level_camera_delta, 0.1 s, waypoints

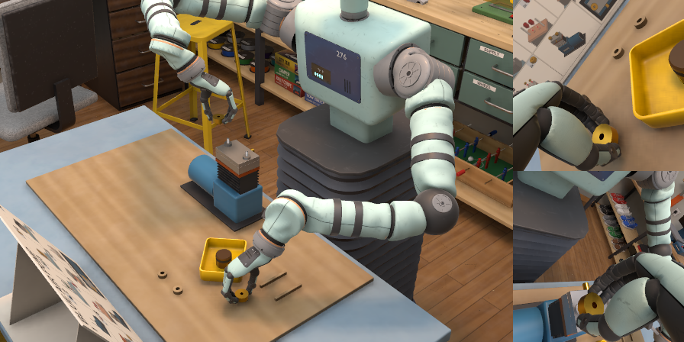R -82 723 1305, 0 100 0, 98 0 -17, 21, tips 13 23 104, 18 57 105, 3 57 105. L -25 941 968, -1 100 0, 88 1 47, 21, tips 13 -22 104, 17 -55 105, 3 -56 105. Base. Camera 1767, 0 55 83, 100 -1 0

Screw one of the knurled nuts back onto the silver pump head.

R515500485500480500486t501514496i499490497m500495498 L500501501500500500486t501486496i500509497m500505499 B500501500
